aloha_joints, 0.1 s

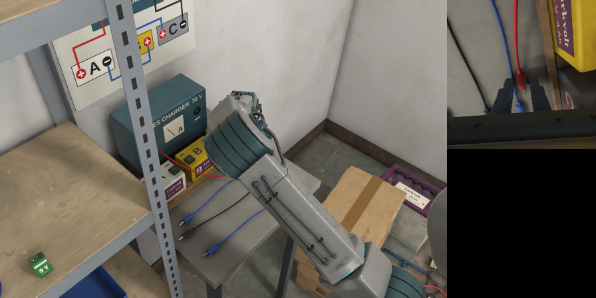R joints -24 52 -52 96 47 56 45, 595 -104 30, 0 -2 -100, 100 0 0, 24. Torso joints 456. Base. Camera -16 404 907, 56 -41 -72, -59 -81 -1
[-0.416, 0.905, -0.908, 1.673, 0.814, 0.979, 0.794, 0.22, 0.456, 0.000, 0.000, 0.000]

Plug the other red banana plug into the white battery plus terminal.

[-0.391, 0.906, -0.873, 1.679, 0.827, 0.959, 0.727, 0.22, 0.456, 0.000, 0.000, 0.000]
